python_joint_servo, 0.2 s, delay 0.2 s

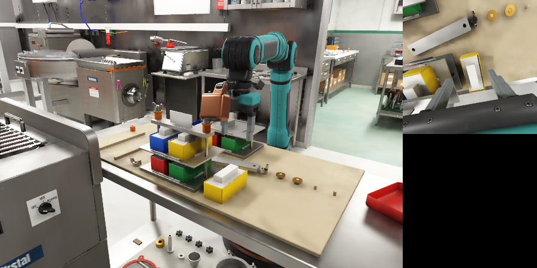R joints 6 13 77 0 90 11, 783 -71 178, 0 0 -100, 29 96 0, 72. Base. Camera 1561 106 465, -88 -32 -34, -35 94 1
arm.servo_j([0.098, 0.221, 1.349, 0.003, 1.572, 0.197])
arm.gripper.move(0.072)
base.move(0.000, 0.000, 0.000)

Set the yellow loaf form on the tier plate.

arm.servo_j([0.097, 0.216, 1.462, 0.003, 1.461, 0.198])
